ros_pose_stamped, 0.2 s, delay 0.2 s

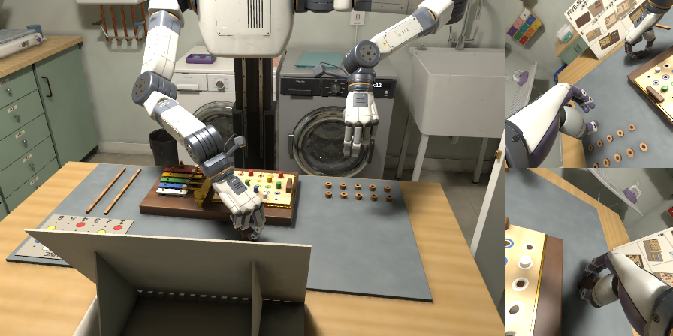R 620 64 886, 0 1 -100, 54 84 0, 20, tips 15 29 124, 24 64 125, 6 65 125, -10 41 57, -21 41 51. L 452 302 1023, 0 0 -100, -100 3 0, 24, tips 15 -28 124, 24 -67 126, 6 -66 126, -10 -40 66, -21 -39 60. Base. Camera 1418 181 1490, -87 -11 -48, -12 99 -2
right_pose: {position: {x: 0.6202, y: 0.0639, z: 0.8865}, orientation: {x: -0.280, y: -0.960, z: -0.002, w: 0.002}}
right_gripper: {position: 0.0202}
right_thumb: {thumb_x: 0.0154, thumb_y: 0.0295, thumb_z: 0.1239}
right_index: {index_x: 0.0244, index_y: 0.0643, index_z: 0.1252}
right_middle: {middle_x: 0.0056, middle_y: 0.0651, middle_z: 0.1250}
right_ring: {ring_x: -0.0096, ring_y: 0.0409, ring_z: 0.0569}
right_little: {little_x: -0.0215, little_y: 0.0406, little_z: 0.0514}
left_pose: {position: {x: 0.4518, y: 0.3024, z: 1.0229}, orientation: {x: -0.697, y: 0.717, z: 0.000, w: 0.001}}
left_gripper: {position: 0.0238}
left_thumb: {thumb_x: 0.0153, thumb_y: -0.0276, thumb_z: 0.1242}
left_index: {index_x: 0.0241, index_y: -0.0667, index_z: 0.1258}
left_middle: {middle_x: 0.0064, middle_y: -0.0662, middle_z: 0.1256}
left_ring: {ring_x: -0.0099, ring_y: -0.0400, ring_z: 0.0661}
left_little: {little_x: -0.0212, little_y: -0.0391, little_z: 0.0597}
base: {forward: 0.0000, left: 0.0000, turn_left: 0.000}

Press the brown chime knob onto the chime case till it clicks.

right_pose: {position: {x: 0.6208, y: 0.0643, z: 0.9148}, orientation: {x: -0.280, y: -0.960, z: -0.002, w: 0.001}}
right_gripper: {position: 0.0057}
right_thumb: {thumb_x: 0.0183, thumb_y: 0.0581, thumb_z: 0.1120}
right_index: {index_x: 0.0220, index_y: 0.0487, index_z: 0.1201}
right_middle: {middle_x: 0.0053, middle_y: 0.0503, middle_z: 0.1189}
right_ring: {ring_x: -0.0104, ring_y: 0.0427, ring_z: 0.0557}
right_little: {little_x: -0.0213, little_y: 0.0411, little_z: 0.0508}
left_pose: {position: {x: 0.4517, y: 0.3023, z: 1.0230}, orientation: {x: -0.697, y: 0.717, z: 0.000, w: 0.001}}
left_thumb: {thumb_x: 0.0154, thumb_y: -0.0275, thumb_z: 0.1242}
left_index: {index_x: 0.0241, index_y: -0.0666, index_z: 0.1258}
left_middle: {middle_x: 0.0064, middle_y: -0.0667, middle_z: 0.1258}
left_ring: {ring_x: -0.0099, ring_y: -0.0400, ring_z: 0.0654}
left_little: {little_x: -0.0212, little_y: -0.0391, little_z: 0.0591}
base: {forward: 0.0000, left: -0.0001, turn_left: 0.000}
